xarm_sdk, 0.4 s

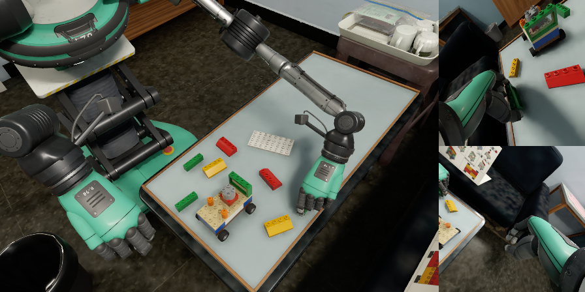R 576 -143 260, 0 0 -100, 99 17 0, 9, tips 15 35 124, 23 59 126, 6 59 125, -10 40 66, -21 39 60. L 658 230 32, 0 0 -100, -22 98 0, 41, tips 15 -8 124, 14 -85 125, 6 -44 74, -10 -40 66, -22 -39 60. Camera 837 -145 699, -54 38 -76, 65 76 -8
right.set_servo_cartesian([575.6, -143.0, 260.5, 179.9, 0.1, 99.8])
right.set_gripper_position(78)
right.move_thumb(15.3, 35.2, 124.4)
right.move_index(23.3, 59.2, 125.6)
right.move_middle(6.5, 58.7, 125.0)
right.move_ring(-10.3, 40.1, 66.0)
right.move_little(-21.2, 39.2, 59.7)
left.set_servo_cartesian([657.9, 230.2, 31.9, 179.9, 0.2, -167.5])
left.set_gripper_position(364)
left.move_thumb(14.8, -8.1, 124.2)
left.move_index(14.5, -84.7, 125.4)
left.move_middle(6.1, -43.8, 73.9)
left.move_ring(-10.1, -40.0, 66.0)
left.move_little(-21.6, -39.1, 59.8)

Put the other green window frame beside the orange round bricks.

right.set_servo_cartesian([575.4, -143.0, 260.5, 179.9, 0.1, 99.8])
right.set_gripper_position(79)
right.move_thumb(15.3, 35.1, 124.5)
right.move_index(23.5, 59.4, 125.8)
right.move_middle(6.6, 58.8, 125.1)
right.move_ring(-9.9, 40.1, 65.4)
right.move_little(-21.7, 39.2, 59.3)
left.set_servo_cartesian([659.3, 229.6, 35.0, 179.9, 0.2, -167.5])
left.set_gripper_position(211)
left.move_thumb(15.8, -26.8, 122.7)
left.move_index(15.9, -67.1, 123.9)
left.move_middle(6.1, -43.8, 70.9)
left.move_ring(-10.1, -40.0, 63.0)
left.move_little(-20.6, -39.1, 56.8)
